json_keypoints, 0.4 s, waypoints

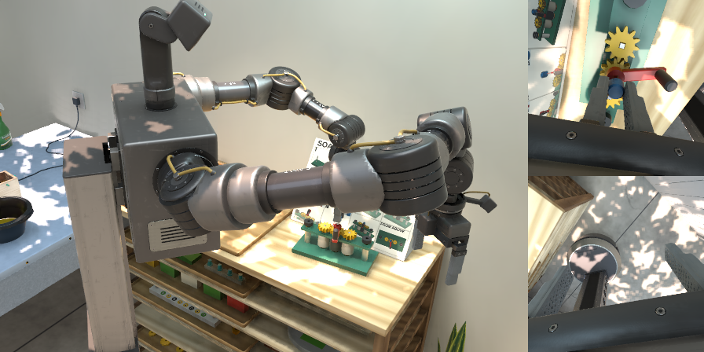R 532 -353 373, 0 0 -100, 0 -100 0, 110. L 583 171 148, 0 0 -100, -72 -70 0, 19. Base. Camera -66 -1075 1029, 27 84 -47, 95 -30 2
{"right": {"points": [532.6, -353.2, 493.0, 532.5, -288.1, 373.0, 532.5, -418.1, 372.9]}, "left": {"points": [582.9, 171.1, 268.0, 568.7, 157.9, 148.0, 596.6, 184.9, 148.0]}, "base": [0.0, 0.0, 0.000]}

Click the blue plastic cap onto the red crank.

{"right": {"points": [532.6, -353.5, 492.9, 532.5, -288.4, 372.9, 532.5, -418.4, 372.8]}, "left": {"points": [582.9, 171.0, 258.4, 571.9, 160.9, 138.4, 593.4, 181.7, 138.4]}, "base": [-0.1, 0.0, 0.000]}
